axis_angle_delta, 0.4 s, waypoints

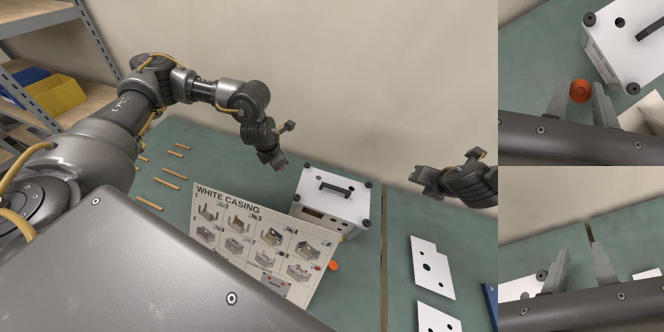R 663 -259 251, 67 0 -74, 0 -100 0, 30. L 529 144 227, 39 -26 -88, -63 -78 -5, 28. Base. Camera 116 38 728, 54 31 -78, 49 -87 0

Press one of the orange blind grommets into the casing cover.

right position: 0.0 0.0 0.0
left position: 7.3 -12.2 -2.4; rotation: -0.25 -0.04 0.97 14.3; gripper: 0.0
base: 0.0 0.0 0.0
